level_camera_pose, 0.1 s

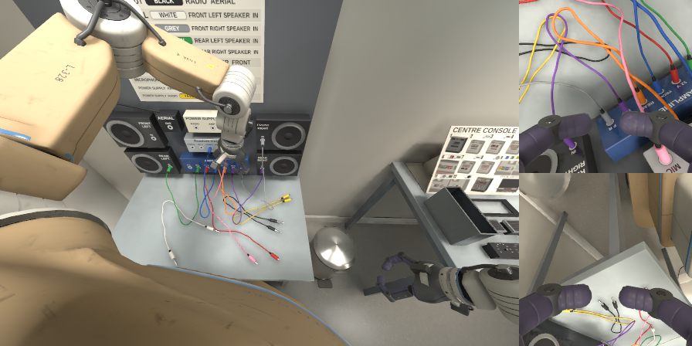R 325 543 97, -33 90 29, -66 0 -75, 20, tips 0 -19 130, 0 18 131. L -99 463 399, -17 97 19, -86 -24 45, 20, tips 0 19 130, 0 -18 130. Base. Head 26 50. Camera 714, 0 77 63, 100 0 0
R581636274467590529434500425020t500500500i500500500 L475616350483597519414476545020t500500500i500500500 B500500500 E500500

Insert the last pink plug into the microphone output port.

L479618337492598520432480570021i500499500
